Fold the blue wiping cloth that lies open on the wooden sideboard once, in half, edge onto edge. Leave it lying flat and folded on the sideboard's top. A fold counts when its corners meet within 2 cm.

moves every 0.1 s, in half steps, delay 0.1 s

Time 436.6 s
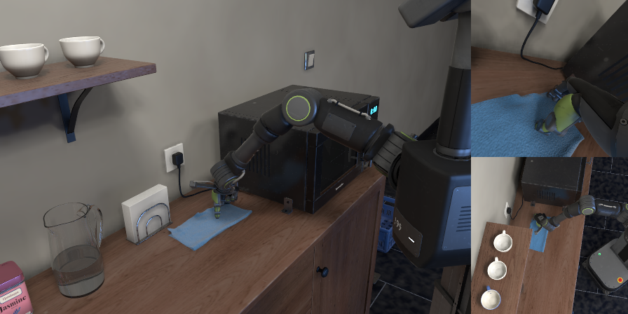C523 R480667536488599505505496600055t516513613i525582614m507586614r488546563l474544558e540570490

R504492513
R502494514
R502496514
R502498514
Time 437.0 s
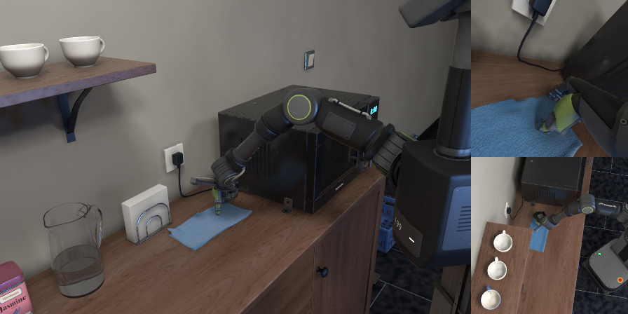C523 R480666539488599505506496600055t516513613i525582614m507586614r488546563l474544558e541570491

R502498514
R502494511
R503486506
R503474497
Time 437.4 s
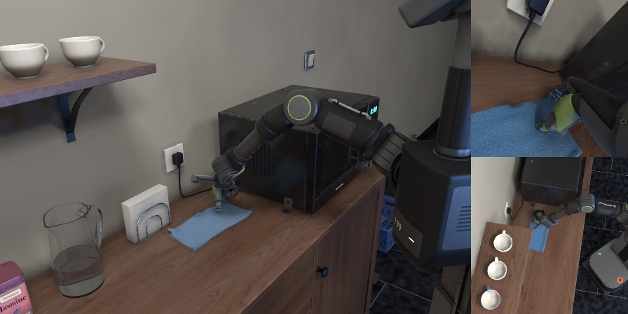C523 R481666542488599505506496600054t516513613i525582614m507586614r488546563l474544558e542571493

R505468490501498499500
R521466484502488493500
R539470481501478486500
R545480481501474483500e526456496
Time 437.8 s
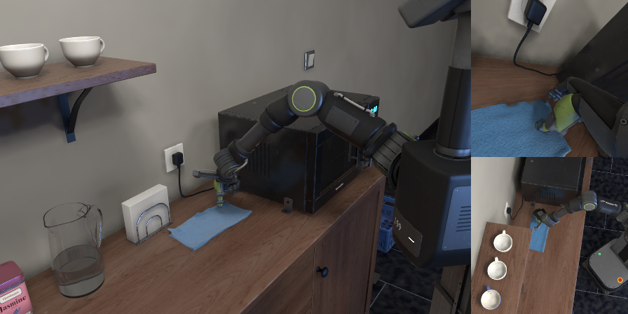C523 R483660541491599505500495600054t516513613i525582614m507586614r488546563l474544558e545566493

R539490481501476486500
R522496485500486492500
hold
R501500499
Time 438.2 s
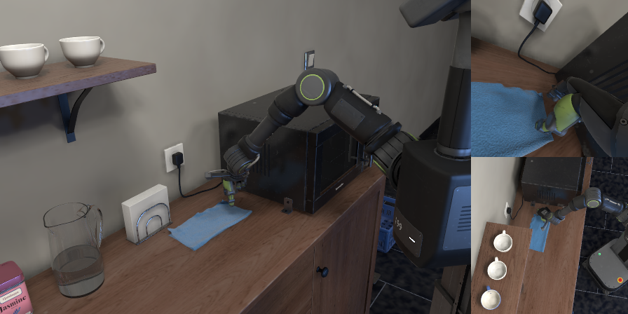C523 R490658537499600505486495599054t516513613i525582614m507586614r488546563l474544558e549559492

R501500499500500500500
hold
R497498497500502500500
R480506483497514500500
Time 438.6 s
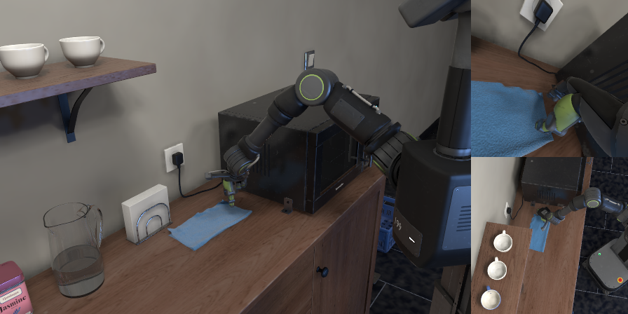C523 R490658538499600505486495599054t516513613i525582614m507586614r488546563l474544558e549559492

R462516473494526500500
R454530479494528500500
R461538495497522500500
R478538506500512500500
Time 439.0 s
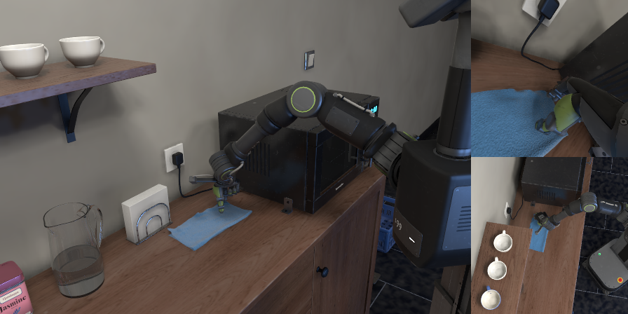C523 R482663534500600502502498600054t516513613i525582614m507586614r488546563l474544558e543566491

R492530510
R500514506
R501502501
hold
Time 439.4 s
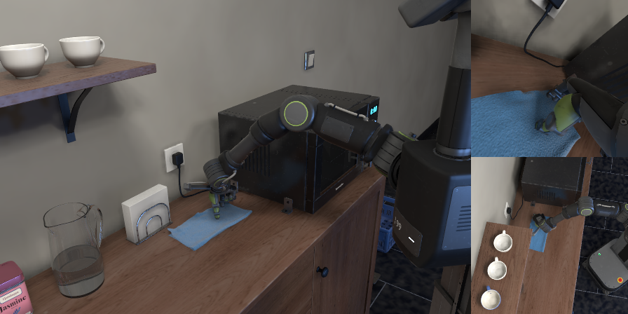C523 R480668536500600502505498600055t516513613i525582614m507586614r488546563l474544558e539575491

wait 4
Rt500501500
hold
hold
R501498501t500496500i500508499m500504500
R501498504t500488500i501513498m500510501
R501498507t500487500i501514497m500512500
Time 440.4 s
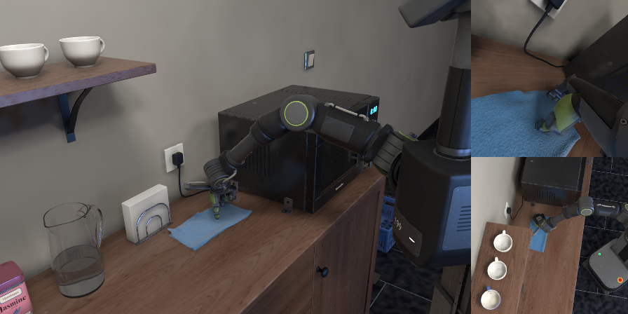C523 R480668536500600502505498600056t516513613i525584613m507587614r488546563l474544558e539575491

R503498506t500491500i500509498
R503498506
R503496506t500499500
R503498506
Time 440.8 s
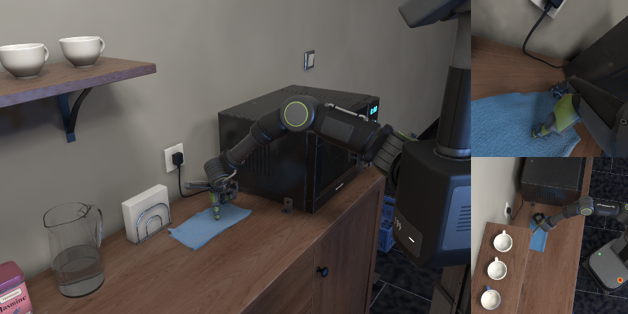C523 R480668538500600502505498600081t516501613i526597611m507599614r488546563l474544558e540575492

R501498504
R501498504
R501498504
hold
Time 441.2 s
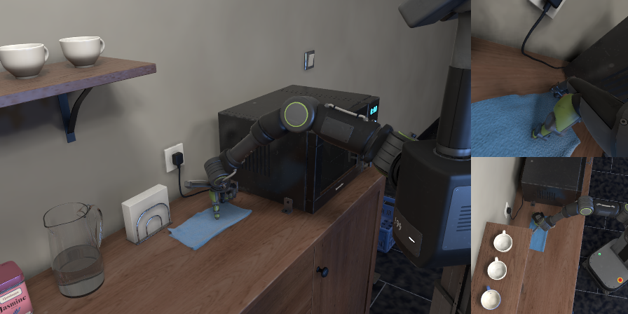C523 R480668539500600502505498600081t516501613i525598611m507599614r488546563l474544558e540576492

hold
hold
R503478497
R506458497500496500500
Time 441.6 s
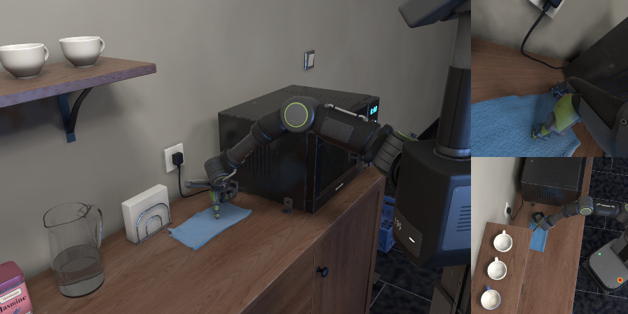C523 R480668539500600502505498600081t516501613i525598611m507599614r488546563l474544558e540576492

R520452490500488500500
R536458483500480500500
R545468475500474500500e538434498
R544476471500472500500
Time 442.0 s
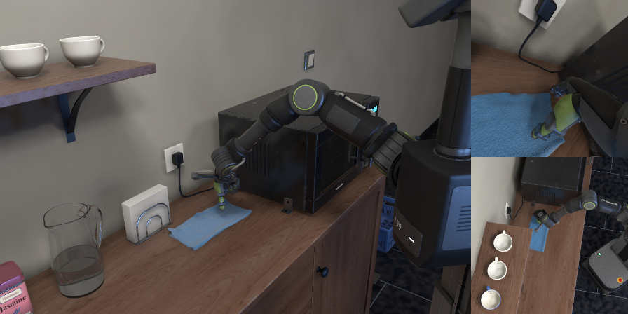C523 R485659537500600502495498600081t516501613i525598611m507599614r488546563l474544558e545566494

R526486479500480500500
hold
R501500499
hold
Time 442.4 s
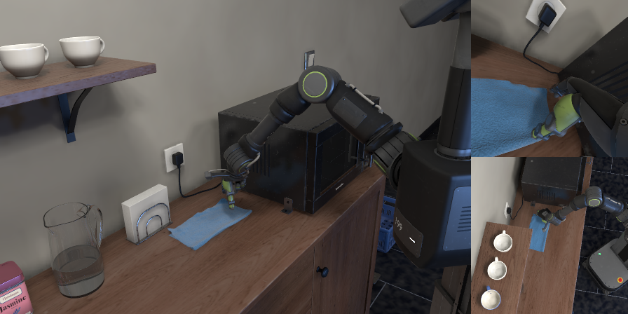C523 R489657534499600502483498599081t516501613i525598611m507599614r488546563l474544558e550558492

R497498494500498500500
R480492469500486500500
R460488444497474500500
R451488434496468498500
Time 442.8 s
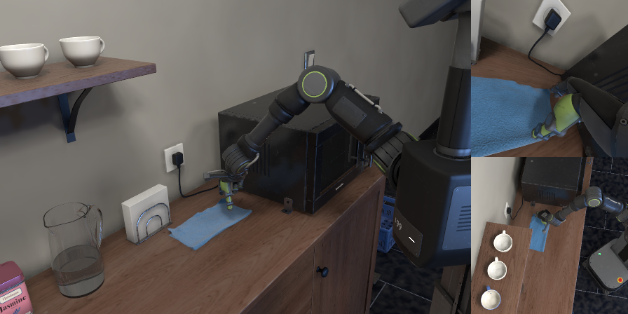C523 R486656530499600501476499597081t516501613i525598611m507599614r488546563l474544558e550558492

R451490437497466500500
R452494441497466500500
R453496445497466500500
R454498450496466498500
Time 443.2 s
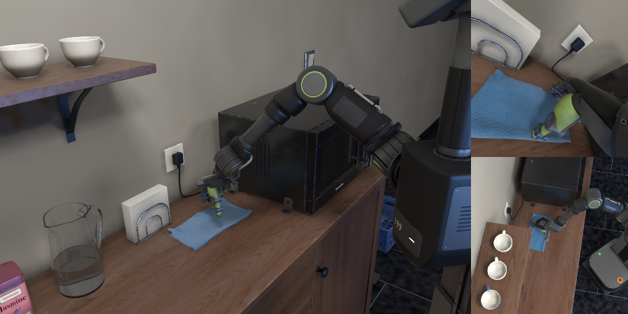C523 R475655517501600499453501588081t516501613i525598611m507599614r488546563l474544558e548558490

R458498454496466498500
R458500454496466498500
R458502457499466499500
R455504460499466499500
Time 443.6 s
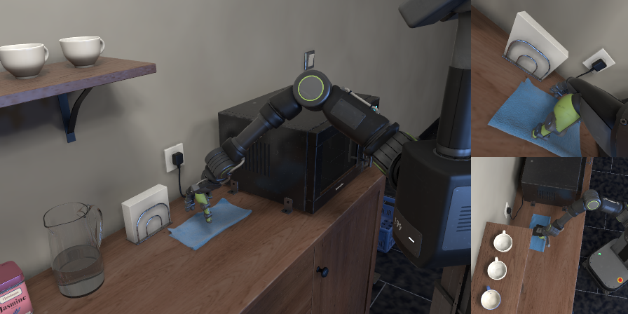C523 R466656508503600497433505574081t516501613i525598611m507599614r488546563l474544558e546561491

R454506464497468500500
R457512471499474501500
R464514481501480501500
R479510489501488501500
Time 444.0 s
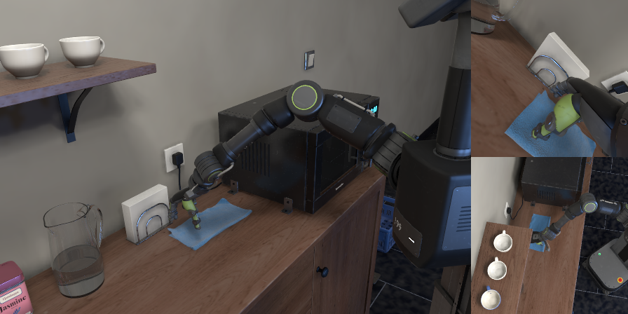C523 R456658501505600497419506558081t516501613i525598611m507599614r488546563l474544558e543568491

hold
R503498497499500501500
hold
R499498499
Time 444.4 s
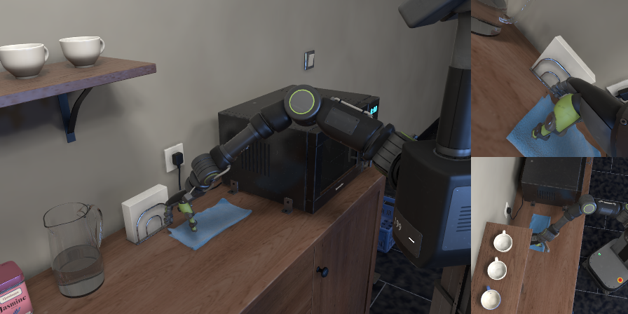C523 R455659500505600496417506555081t516501613i525598611m507599614r488546563l474544558e541570491

R487506498499500499500
R477518499499500496500
R480526499497500494500
R490530498
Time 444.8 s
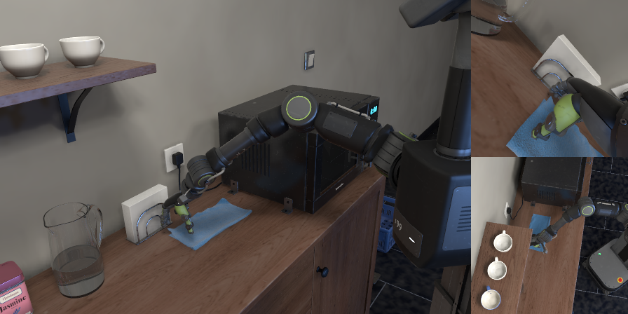C523 R451662500507600495417509555081t516501613i525598611m507599614r488546563l474544558e539574490

R497526500
R500518497
R503508494
R509500492500500500500
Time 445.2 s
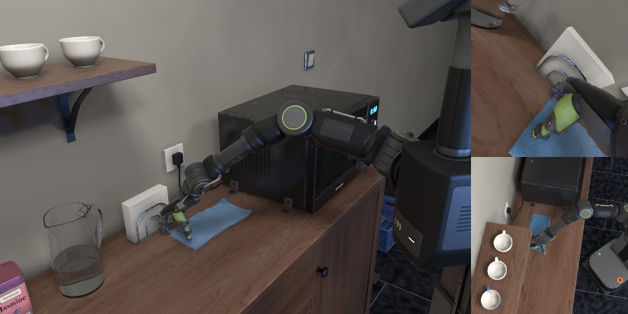C523 R450667500508600495417510555081t516501613i525598611m507599614r488546563l474544558e537579489

R512496492
R512496492
R509496495
hold
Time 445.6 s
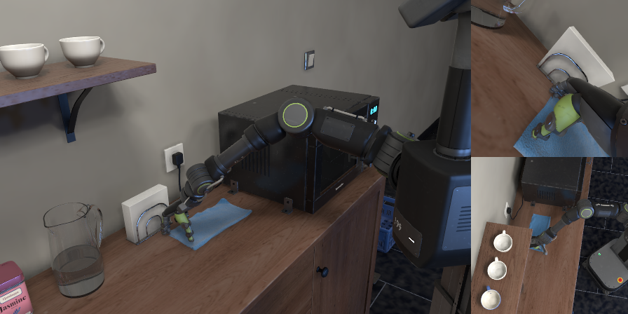C523 R452667499508600495417510555081t516501613i525598611m507599614r488546563l474544558e537578489

hold
hold
R500484500501500504500
R498474504505500509500
R494474511508500512500e501478489
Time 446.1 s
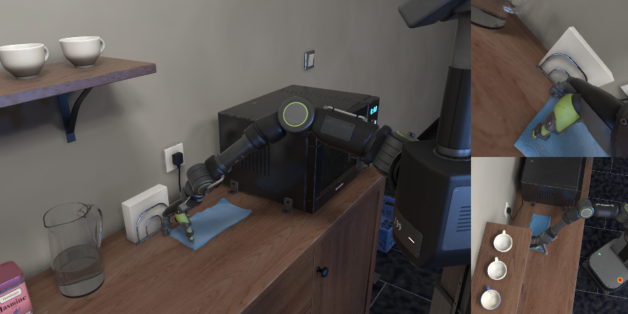C523 R452666499507600495417509555081t516501613i525598611m507599614r488546563l474544558e538577489

R490484512508500512500
R493494507
hold
hold
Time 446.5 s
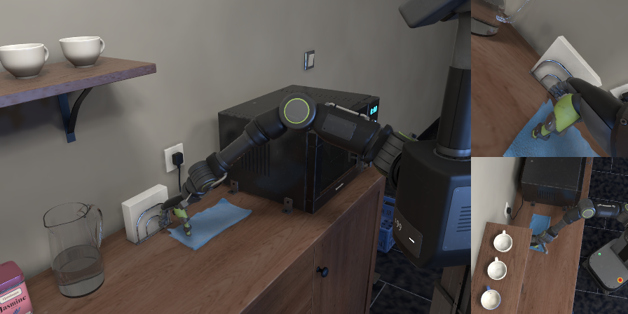C523 R450663501500600500416500555081t516501613i525598611m507599614r488546563l474544558e538574487

R501496499501500501500
hold
hold
R501506499
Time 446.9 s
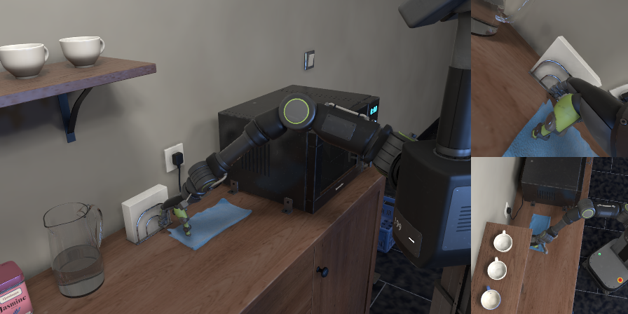C523 R450663501500600500416500555081t516501613i525598611m507599614r488546563l474544558e538574487

R500512497
R500514497
R503512497
R506508495497500497500
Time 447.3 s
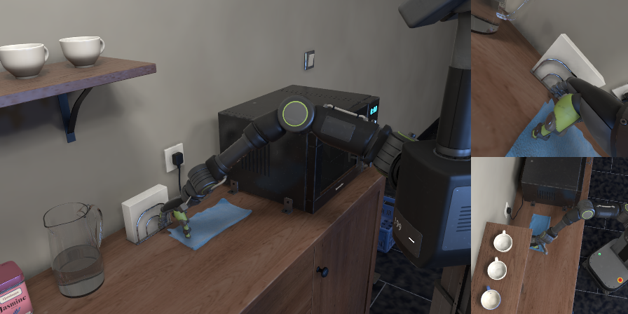C523 R449666501500600500416500555081t516501613i525598611m507599614r488546563l474544558e537576486

R509504489495500494500
R510502488495500491500
R512500486495500491500
R512496489496500493500
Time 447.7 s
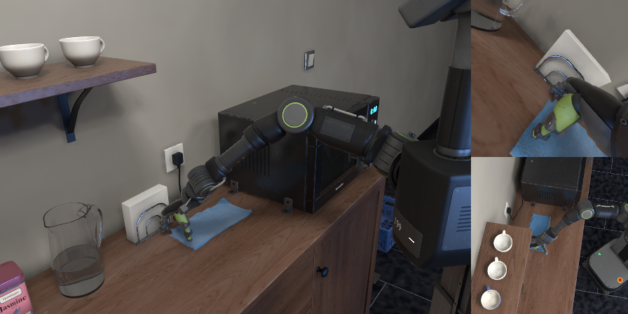C523 R451667499504600497417505555081t516501613i525598611m507599614r488546563l474544558e537577487

R510494488496500496500
R509496492497500497500
hold
hold
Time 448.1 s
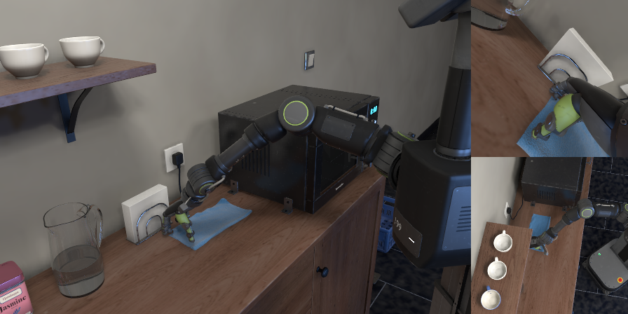C523 R453667497508600494417510555081t516501613i525598611m507599614r488546563l474544558e538576489

hold
R496496504503500503500
R491494508505500506500
R491488508505500506500
R495480507505500506500
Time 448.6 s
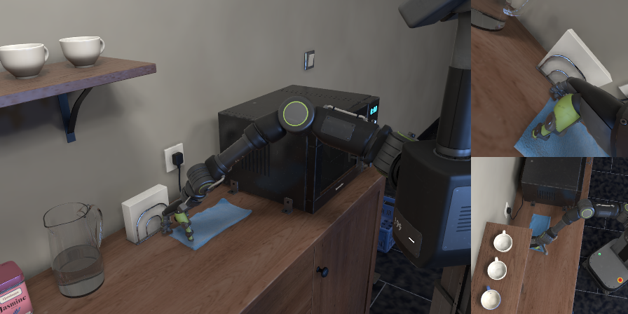C523 R451666499506600496417507555081t516501613i525598611m507599614r488546563l474544558e537576488

R504470504503500506500
R511466501
R510474499
hold
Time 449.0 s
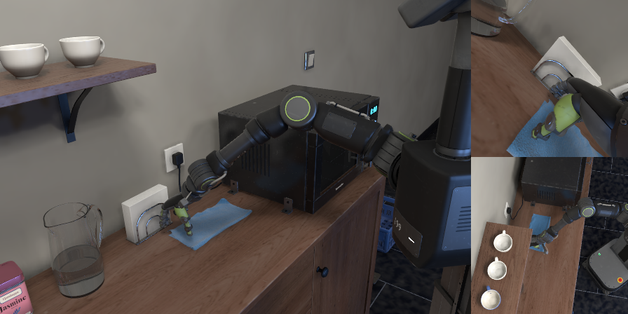C523 R451661500502600498417503555081t516501613i525598611m507599614r488546563l474544558e539572489

R501498499
hold
R506492497
R523466495501496501500
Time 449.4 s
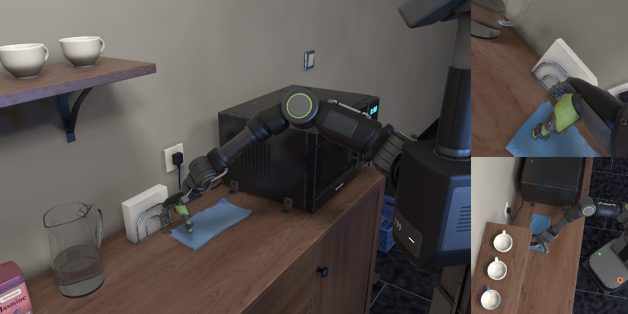C523 R452660500503600498417503555081t516501613i525598611m507599614r488546563l474544558e539572489

R543436491503492503500e540438515
R558428480503492503500e553426511
R565432468501492501500e558428507
R569442456501492501500
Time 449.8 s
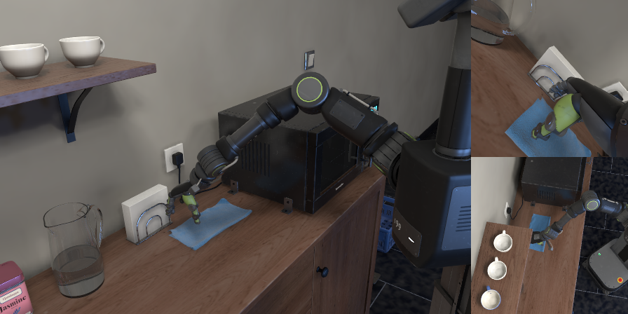C523 R459650498501600499414501552081t516501613i525598611m507599614r488546563l474544558e547561491

R572450451501492501500
R573458450
R566466453500496497500
R541482471
